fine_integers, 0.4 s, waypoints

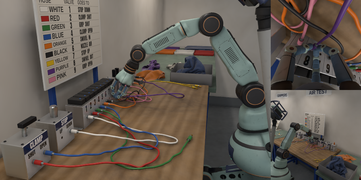R 620 81 51, 47 2 -88, -4 100 0, 4, tips 0 -18 144, 5 5 145, -5 4 145. Base. Camera 181 1199 461, 27 -91 -30, -96 -28 -1
62034,8134,5096,-571,26539,165,444,0,-1759,14423,474,504,14489,-476,389,14488,0,0,0

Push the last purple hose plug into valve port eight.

63670,8161,5040,-682,26565,193,3061,0,872,12777,-2621,-1522,11293,2696,-1532,11291,-12,1,1
